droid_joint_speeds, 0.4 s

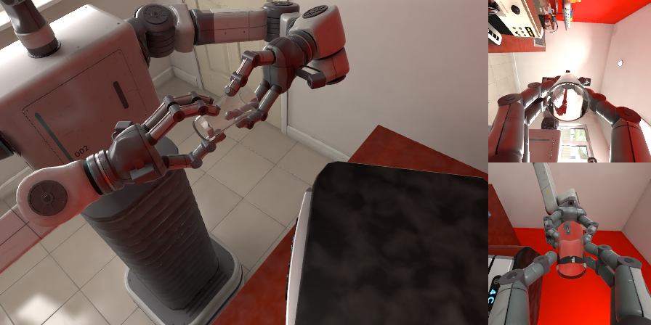R joints 81 55 -70 135 45 -15 42, 458 34 1498, 37 93 4, -10 0 100, 40, tips 0 -28 145, 12 30 147, -12 29 147. L joints 69 59 -55 106 -23 50 -66, 463 86 1503, 1 -100 0, 0 0 100, 41, tips 0 28 145, 12 -30 146, -12 -29 147. Torso joints 417. Camera 763 -191 1868, -46 42 -78, 75 65 -9

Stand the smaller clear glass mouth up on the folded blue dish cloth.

[0.00, 0.00, 0.00, 0.00, 0.00, 0.00, 0.00, 0.41, 0.000, -0.041, 0.000, 0.000, 0.040, 0.000, 0.000, 0.043, 0.000, 0.00, 0.00, 0.00, 0.00, 0.00, 0.00, 0.00, 0.79, 0.000, 0.000, 0.000, 0.000, 0.000, 0.000, 0.000, 0.000, 0.000, 0.000]
